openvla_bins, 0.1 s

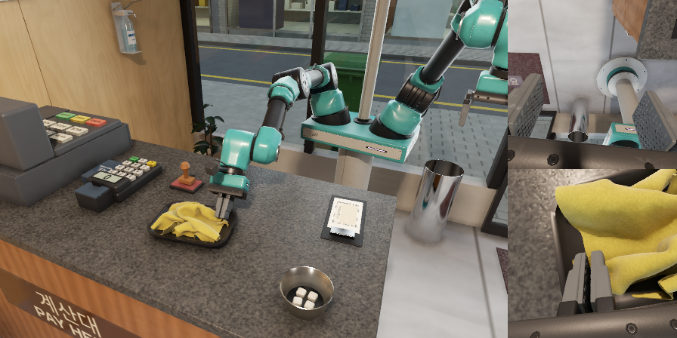R -82 116 858, -21 95 -22, -95 -15 26, 3. L 513 -99 719, 1 87 50, -83 -27 48, 94. Camera 1423, -1 -87 -50

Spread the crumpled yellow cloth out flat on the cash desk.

128 125 126 128 128 128 15 128 128 128 128 128 128 255
